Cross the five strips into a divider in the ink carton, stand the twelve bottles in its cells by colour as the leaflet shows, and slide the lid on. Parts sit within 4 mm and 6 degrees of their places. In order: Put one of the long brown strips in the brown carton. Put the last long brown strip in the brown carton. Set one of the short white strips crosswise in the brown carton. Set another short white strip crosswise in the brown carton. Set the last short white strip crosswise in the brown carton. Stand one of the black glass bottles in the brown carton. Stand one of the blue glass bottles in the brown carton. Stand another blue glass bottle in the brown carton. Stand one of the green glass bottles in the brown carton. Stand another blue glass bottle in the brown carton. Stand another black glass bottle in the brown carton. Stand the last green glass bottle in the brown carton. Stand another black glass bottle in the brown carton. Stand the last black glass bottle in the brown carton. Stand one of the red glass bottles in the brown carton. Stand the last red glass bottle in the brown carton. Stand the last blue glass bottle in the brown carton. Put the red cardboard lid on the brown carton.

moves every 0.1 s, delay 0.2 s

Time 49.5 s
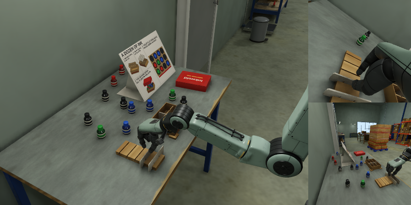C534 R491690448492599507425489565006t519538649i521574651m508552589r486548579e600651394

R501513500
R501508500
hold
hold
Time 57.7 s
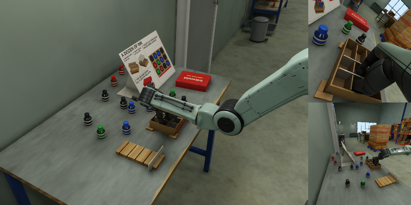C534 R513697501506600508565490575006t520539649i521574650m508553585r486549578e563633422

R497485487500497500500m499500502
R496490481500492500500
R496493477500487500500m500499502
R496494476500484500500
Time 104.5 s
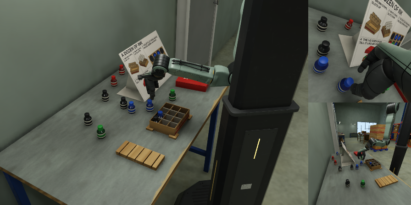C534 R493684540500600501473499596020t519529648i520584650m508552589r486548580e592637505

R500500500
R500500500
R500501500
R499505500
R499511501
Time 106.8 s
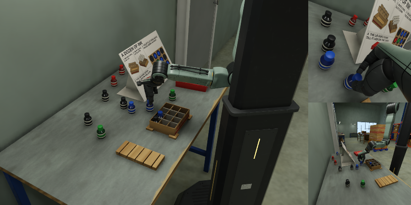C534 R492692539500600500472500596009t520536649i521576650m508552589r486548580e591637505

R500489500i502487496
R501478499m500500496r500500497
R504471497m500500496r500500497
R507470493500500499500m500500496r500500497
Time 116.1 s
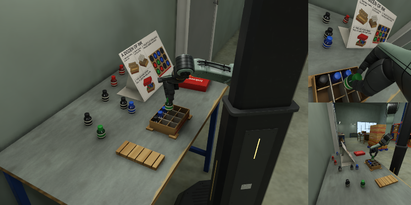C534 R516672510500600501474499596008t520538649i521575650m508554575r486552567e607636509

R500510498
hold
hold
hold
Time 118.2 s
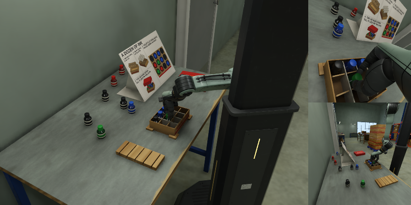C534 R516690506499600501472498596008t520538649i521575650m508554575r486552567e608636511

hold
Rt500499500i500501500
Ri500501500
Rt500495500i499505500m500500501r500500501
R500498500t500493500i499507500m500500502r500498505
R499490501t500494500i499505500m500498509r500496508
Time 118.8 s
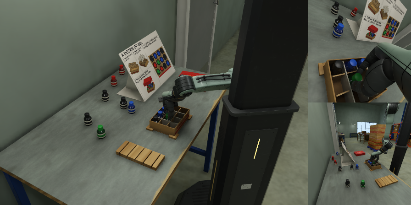C534 R516691506499600501472498596011t520535649i521577650m508554575r486552567e608636511

R496481502t500497500m500498509r500497508
R487481507m500499509r500499507
R477485514m499501505r500500505
R467492520500500499500m499500503
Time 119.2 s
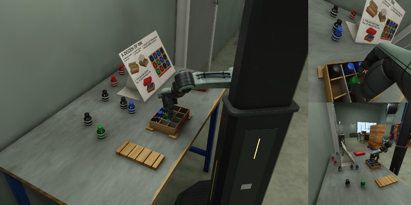C534 R514685507499600501472498596019t520529649i520583650m509552584r486548575e607636511

R460498524m500500503
R455501527500501500500m500500502
R454501527
R455501527500500501500
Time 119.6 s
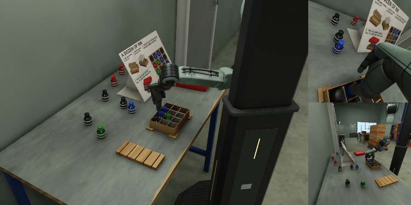C534 R499682516500600501472500596020t520529649i520584650m508552589r486549579e597637506

R456501527
R459502525
R464503522500500500500
R473505516
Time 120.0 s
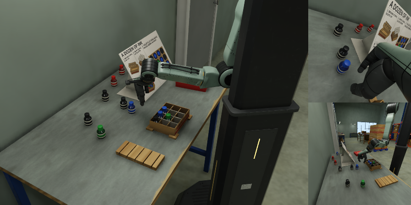C534 R479683528500600500472500596020t520529649i520584650m508552589r486549579e579636504

R482506510
R491504505
hold
R500500499
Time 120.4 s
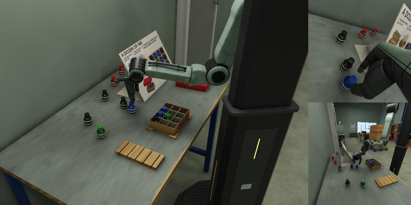C534 R469685535501600499473501596020t520529649i520584650m508552589r486549579e567633505

hold
R500501500
R500506500
R500511500
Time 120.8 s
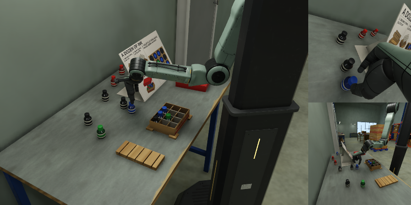C534 R468686535500600500473501596020t520529649i520584650m508552589r486549579e567633505

R501513500
R500512500500500501500
R500507500
hold
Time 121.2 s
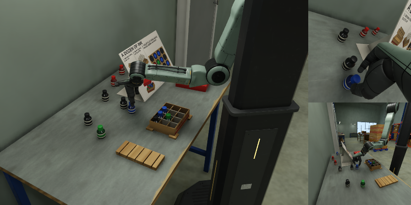C534 R468690535500600500473500596020t520529649i520584650m508552589r486549579e567633505

hold
R500501500t500502500i500497500
Rt500505500i501494500
Rt500505500
Rt500505500i501494500
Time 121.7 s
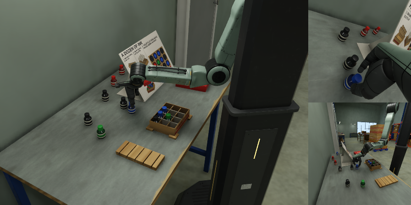C534 R468692535500600500473500596019t520529649i520583650m508552589r486549579e567633505

Rt500504500i501494500
Rt500504500i501494500
Rt500499500i500497500
Rt500505498i500494498m500501499
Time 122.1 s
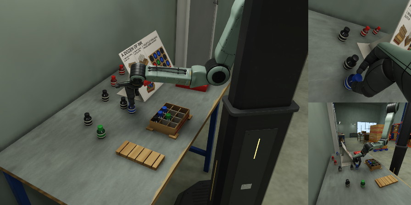C534 R468692535500600500473500596010t520535649i521576650m508552589r486549579e567633505

Rt500511497i501489496m500500497r500500497
Rt501517495i502486495m500500496
Rm500500496r500500496
R501498499t502516496m500500496r500500497
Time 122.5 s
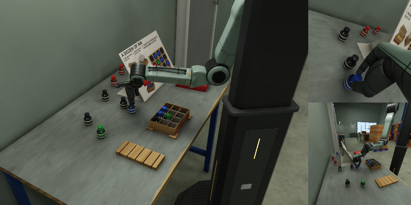C534 R468692535500600500473500596009t520535648i521573650m508553588r486549579e567633505

R505492498i502486496m500500496r500500497
R510485497m500500496r500500497
R521481493m500500496r500501497
R532480489
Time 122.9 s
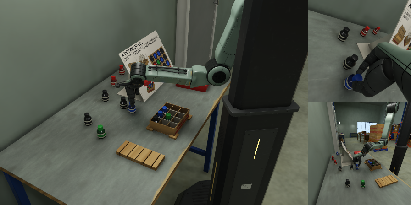C534 R469690535500600500473500596008t519536648i521573650m508553583r486549574e568634505

R540480486t502514496m500500497r500501497
R544479484m500500497r500501497
R546479484
R547479484m500501498r500501498
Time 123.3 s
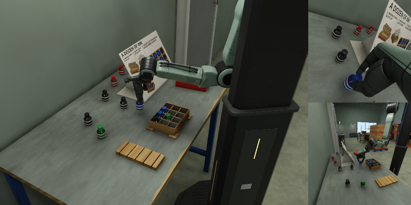C534 R482682530499600500473500596007t519537648i521574650m508553579r486550571e580636504

R547479484
R545480484
R541486485
R536494487
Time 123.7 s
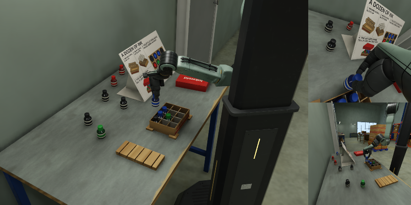C534 R502672523499600500473500596008t520537648i521574650m508554576r486551568e598637505

R527506491
R518517494
R510521496500500499500
R504520498
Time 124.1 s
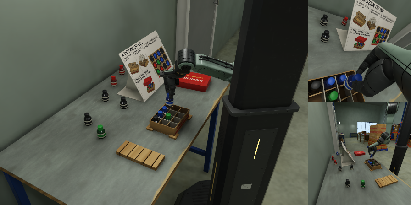C534 R518669517499600500472500596008t520537648i521574650m508554576r486551568e612635509

R501512500
hold
hold
hold
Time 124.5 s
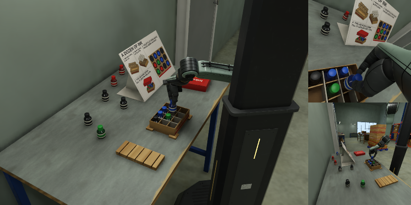C534 R521677516500600500472500596008t520537648i521574650m508554576r486551568e615634511

R499503499
R498507498501499501500
R499509499
R500510500
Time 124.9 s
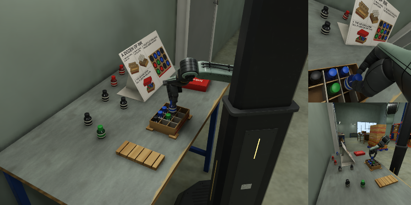C534 R521678516500600500472500596008t520537648i521574650m508554576r486551568e615634511

R500511500
R500513500
R500514500
R500514500
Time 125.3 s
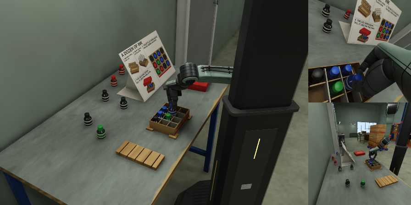C534 R520683516499600501472499596008t520537648i521574650m508554576r486551568e616634511

R500513499
R500512499
R500507500
hold
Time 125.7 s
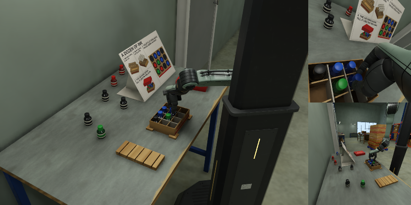C534 R520689516499600501472499596008t520537648i521574650m508554576r486551568e616634512

hold
Rt501511497i502489496r500501500
R500500500t500504499i500496499r500501500
Rt500499500i500501500r500499500
Rr500499500
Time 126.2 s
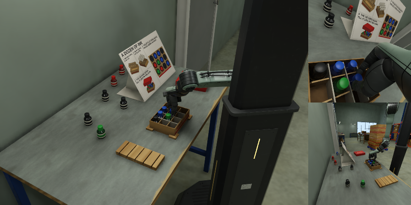C534 R520690516499600501472499596008t520537648i521574650m508554576r486551568e616634512

R500500500t500499500i500501500
hold
Rt500497500i499503500
R500498500t500493500i499508500m500499503r500499503
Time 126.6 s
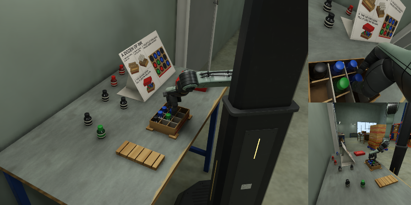C534 R520691516499600501472499596011t519534649i521576650m508554576r486551568e616634512

R499490501m500500505r500499506
R496482502t500497500m500497507r500499506
R485481507m500499508r500499507
R473485512i500500499m500501505r500499506
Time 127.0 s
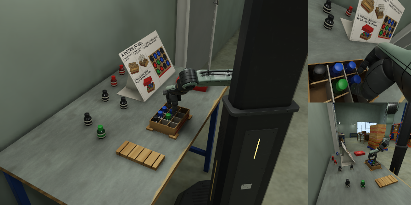C534 R520688516499600501472499596021t519528649i520583650m508553580r486550572e616634511

R462492517m500501505r500499505
R455498521i500499500
R452500523500501500500m500500503
R451500523
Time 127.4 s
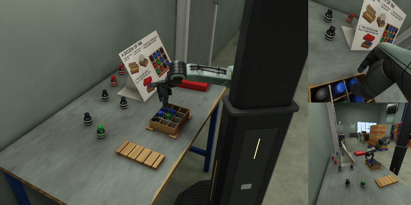C534 R507682522499600500472499596020t519529649i520584650m508552587r486548579e607636507

R451501523
R451501522
R451501522500500500500
R451501522
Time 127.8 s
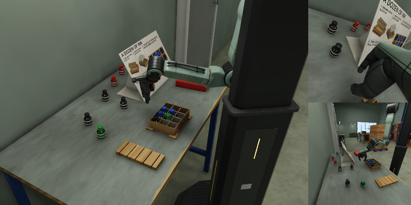C534 R485683533500600500472500596020t519529649i520583650m508552589r486548579e586637505

R454502521
R460503518
R470505514
R480506508
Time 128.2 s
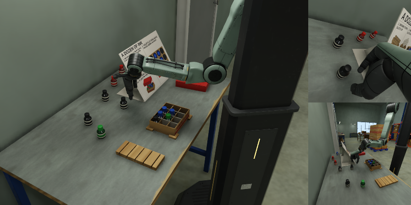C534 R464684542501600499472501596020t519529649i520583650m508553589r486548579e564633507

R491504504
hold
hold
R500500499
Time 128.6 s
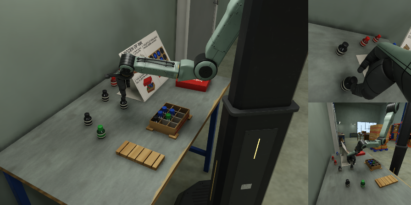C534 R457685546500600500472500596020t519529649i520583650m508553589r486548579e555629509

R500501499
R500506500
R500512500
R501513500
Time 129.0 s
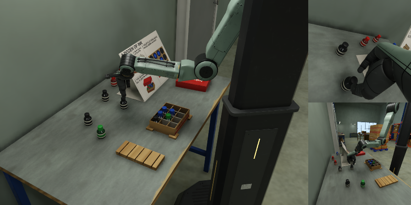C534 R457686546500600500472500596020t519529649i520583650m508553589r486548579e555629509

R501512500
hold
R500502500
hold
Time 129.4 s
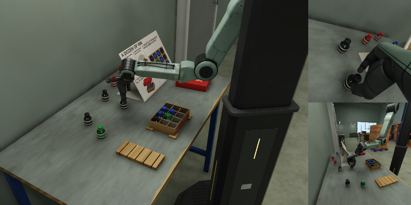C534 R457691546500600500472500596020t519529649i520583650m508553589r486548579e555629509

hold
R500500500t500501500i500497500
Rt500505500i500494500
hold
R500500500t500504500i501494500
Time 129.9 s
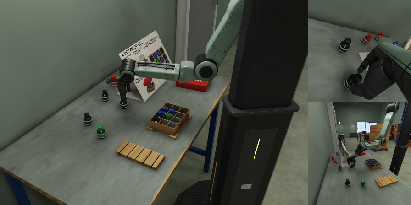C534 R457692546500600500472500596019t519529649i520582650m508553589r486548579e555629509

Rt500504500i501494500
Rt500504500i501494500
Rt500504500i500498500
Rt500503499i500495498
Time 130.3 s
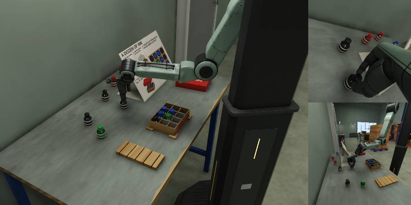C534 R457692546500600500472500596010t519534649i521575651m508553589r486548579e555629509

Rt501508498i502489497m500500497r500501497
Rt502513496i503484495m500500496r500500496
Rt502515496
R500498500t502516496i502484495m500500496r500500497
